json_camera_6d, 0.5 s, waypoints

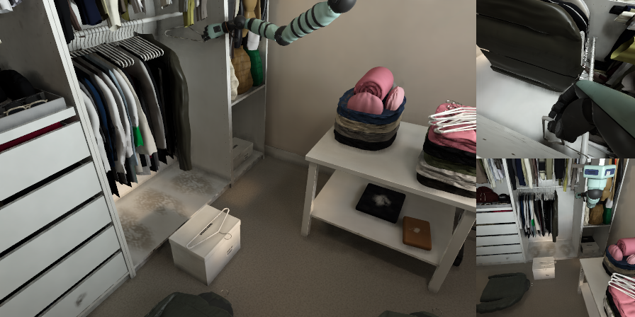R -191 -723 1903, -57 -3 82, -78 36 -52, 3, tips 15 37 124, 21 54 125, 5 55 124, -11 40 61, -27 38 56. Base. Camera 1549, -2 -84 -54
{"arm": {"position": [-0.191, -0.723, 1.903], "rotation": [0.276, 0.934, 0.229, -0.777, 0.357, -0.519], "gripper": 0.003, "thumb": [0.015, 0.037, 0.124], "index": [0.021, 0.054, 0.125], "middle": [0.005, 0.055, 0.124], "ring": [-0.011, 0.040, 0.061], "little": [-0.027, 0.038, 0.056]}, "base": [0.000, 0.000, 0.000]}

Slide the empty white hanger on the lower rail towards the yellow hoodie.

{"arm": {"position": [-0.219, -0.700, 1.867], "rotation": [0.285, 0.924, 0.253, -0.728, 0.381, -0.570], "gripper": 0.000, "thumb": [0.017, 0.056, 0.116], "index": [0.020, 0.043, 0.120], "middle": [0.005, 0.046, 0.119], "ring": [-0.011, 0.041, 0.056], "little": [-0.027, 0.038, 0.053]}, "base": [0.000, 0.000, 0.000]}
